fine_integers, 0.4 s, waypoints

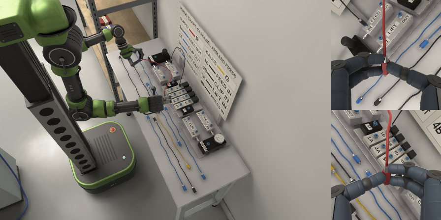R 468 -204 932, 69 34 -64, 70 -53 48, 3, tips 0 -9 126, 12 12 131, -12 12 131. L 461 131 937, 64 -21 -74, -69 -57 -44, 3, tips 0 9 127, 12 -10 131, -12 -11 131. Base. Camera 108 -947 2105, 24 49 -84, 90 -43 0
46839,-20360,93177,23326,14768,12926,339,0,-882,12616,1151,1180,13074,-1152,1153,13088,46104,13059,93750,-24403,13750,-10626,277,0,905,12663,1151,-1038,13057,-1152,-1127,13131,0,0,0

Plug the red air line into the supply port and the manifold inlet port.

55290,-8941,94636,24234,9195,18068,0,0,506,11720,1152,-224,12172,-1152,-256,12184,54398,18162,94780,-24688,8217,-16540,0,0,-435,11728,1152,351,12162,-1151,375,12134,9,-2,4
